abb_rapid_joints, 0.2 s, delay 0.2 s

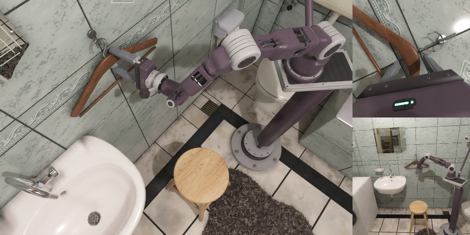R joints -22 65 -10 79 61 -64 -104, 759 -38 1045, 83 -56 2, -13 -16 98, 76. Camera 559 467 1658, 1 -41 -91, -100 5 -3
MoveAbsJ [-22.0,64.8,-9.6,79.2,60.7,-63.6,-103.7], vmax, fine, tool0;
g_MoveTo 76.1;

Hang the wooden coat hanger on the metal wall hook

MoveAbsJ [-27.4,62.0,-8.9,89.1,63.0,-69.6,-99.5], vmax, fine, tool0;
